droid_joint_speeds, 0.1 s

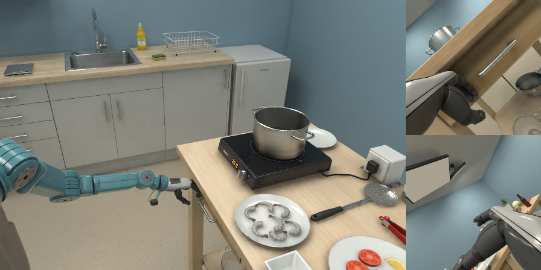R joints 48 22 -52 137 -14 -53 129, 444 44 433, 30 95 7, 90 -30 30, 96, tips 15 -12 123, 21 106 124, 4 106 125. L joints -16 34 46 67 87 -18 -49, 299 752 -6, 38 30 -88, -69 -54 -48, 32, tips 15 -22 124, 22 -72 126, 4 -67 124. Torso joints 284. Camera 703 -127 832, -34 80 -49, 92 39 2

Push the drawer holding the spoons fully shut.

[-0.01, 0.02, 0.01, 0.02, 0.00, 0.00, 0.00, 0.00, 0.000, 0.000, 0.000, 0.000, 0.000, 0.000, 0.000, 0.000, 0.000, -0.53, -0.22, 0.06, 0.68, -0.80, 0.09, 1.06, 0.36, 0.000, 0.058, 0.000, 0.000, -0.055, 0.000, -0.001, -0.069, -0.009, 0.000]
